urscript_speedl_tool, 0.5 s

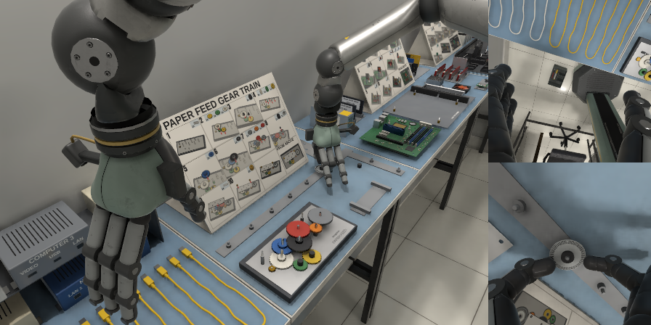R 206 605 879, 0 100 -3, 20 -3 -98, 29, tips 0 -25 129, 23 102 130, 0 22 131, -23 102 129. L -114 306 287, 0 100 0, 49 0 87, 126, tips 0 76 145, 23 -74 147, 0 -74 147, -23 -74 147. Base. Camera 1426, -3 55 84, 100 5 0

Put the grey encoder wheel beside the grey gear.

speedl(in_tool([-0.002, 0.000, 0.010, 0.00, 0.00, 0.00]), a=5) # right
rq_move(196) # right
set_thumb([0.000, 0.000, 0.000]) # right
set_index([0.000, 0.000, 0.000]) # right
set_middle([0.000, 0.000, 0.000]) # right
set_ring([0.000, 0.000, 0.000]) # right
speedl(in_tool([0.000, 0.000, 0.000, 0.00, 0.00, 0.00]), a=5) # left
rq_move(0) # left
set_thumb([0.000, 0.000, 0.000]) # left
set_index([0.000, 0.000, 0.000]) # left
set_middle([0.000, 0.000, 0.000]) # left
set_ring([0.000, 0.000, 0.000]) # left
set_base([0.000, 0.000, 0.000])
